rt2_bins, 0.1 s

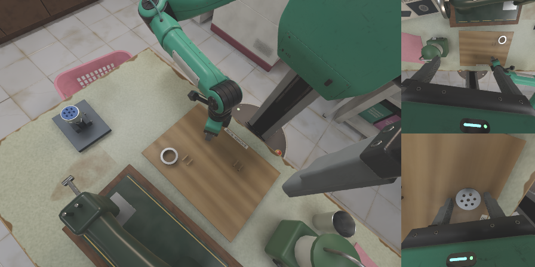R 426 -63 21, 0 1 -100, -84 -55 -1, 63. L 608 187 508, 0 0 -100, 0 -100 0, 110. Camera 692 87 637, -33 -24 -91, -78 61 12

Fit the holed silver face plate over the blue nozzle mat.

0 128 128 128 128 128 128 119 128 128 128 128 128 128 0
